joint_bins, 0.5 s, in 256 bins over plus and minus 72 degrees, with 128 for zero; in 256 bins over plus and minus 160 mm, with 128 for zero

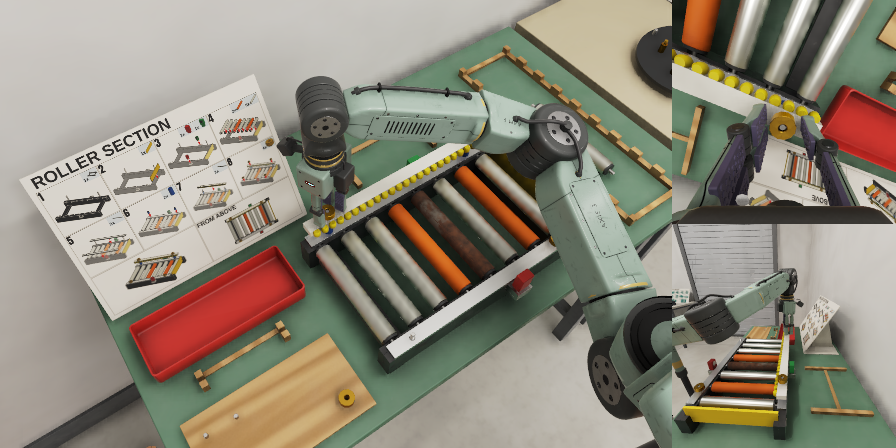R joints 23 105 -76 85 104 -105 -138, 729 199 991, 0 0 -100, -41 91 0, 36. Torso joints 617. Base. Camera 236 486 1815, 46 -29 -84, -55 -84 -2

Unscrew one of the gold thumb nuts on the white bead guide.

129 134 121 128 134 135 230 76 130 128 128 128
